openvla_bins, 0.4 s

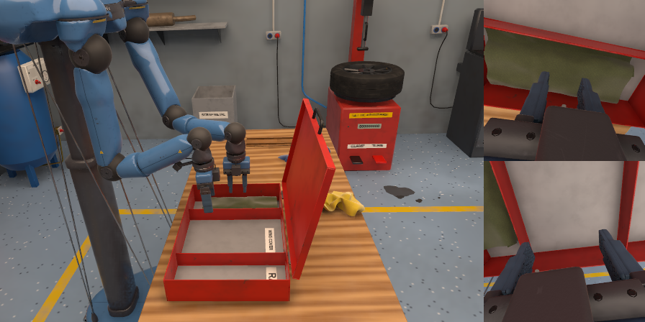R -108 131 1230, 9 89 46, 1 46 -89, 90. L -15 102 1379, 4 89 46, -100 2 4, 41. Base. Camera 834, -4 -89 -45

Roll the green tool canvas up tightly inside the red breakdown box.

128 128 128 128 128 128 243 131 142 125 128 128 128 103 128 128 128
